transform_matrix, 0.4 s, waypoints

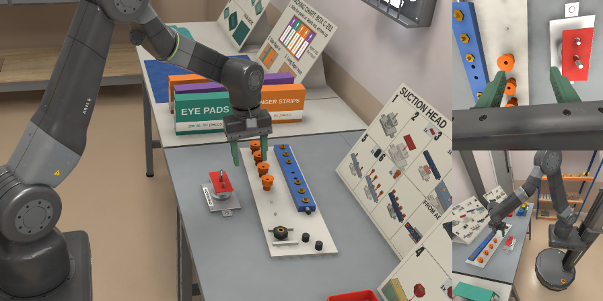R 578 200 114, 13 -1 -99, -99 4 -13, 60. Base. Camera 226 -861 809, 22 83 -52, 97 -24 4
matrix: -0.044 -0.991 0.129 0.578 -0.999 0.044 -0.008 0.200 0.003 -0.130 -0.992 0.114; gripper: 0.060
base: 0.000 0.000 0.000

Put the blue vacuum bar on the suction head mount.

matrix: -0.116 -0.993 0.008 0.713 -0.993 0.116 -0.005 0.239 0.004 -0.008 -1.000 0.078
